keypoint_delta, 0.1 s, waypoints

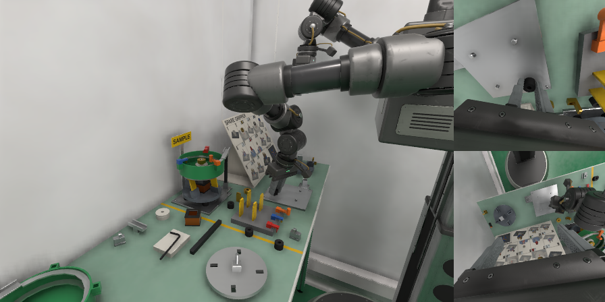R 283 59 880, 0 100 0, -50 0 -86, 110. L 186 409 764, -14 97 22, -85 0 -53, 23. Base. Camera 442, 0 32 95, 100 -1 0

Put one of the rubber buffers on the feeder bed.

R500500500 L499505502520501509481501486 B500500500
